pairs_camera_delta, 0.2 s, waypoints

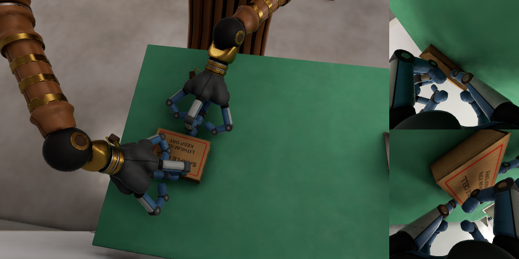R -56 123 664, 62 31 73, 79 -22 -57, 15, tips 0 0 179, 34 0 133, 0 35 132, -34 0 132. L -6 10 727, -33 90 29, 28 -20 94, 14, tips 0 0 178, 34 0 132, 0 -34 132, -34 0 132. Base. Camera 708, -3 -38 -93

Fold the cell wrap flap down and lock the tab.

R: position x=+3 y=-5 z=+3 rotation rx=-0.4 ry=+0.1 rz=+0.1 grip=+1 thumb thumb_x=+0 thumb_y=-1 thumb_z=+0 index index_x=+0 index_y=+0 index_z=+0 middle middle_x=+0 middle_y=+0 middle_z=+0 ring ring_x=+0 ring_y=+0 ring_z=+1 | L: position x=-1 y=+1 z=+1 rotation rx=+0.0 ry=-0.3 rz=-0.1 grip=+1 thumb thumb_x=+0 thumb_y=+0 thumb_z=+0 index index_x=+0 index_y=+1 index_z=+1 middle middle_x=+0 middle_y=+0 middle_z=+0 ring ring_x=+0 ring_y=+0 ring_z=+0 | base forward=+0 left=+0 turn_left=+0.0
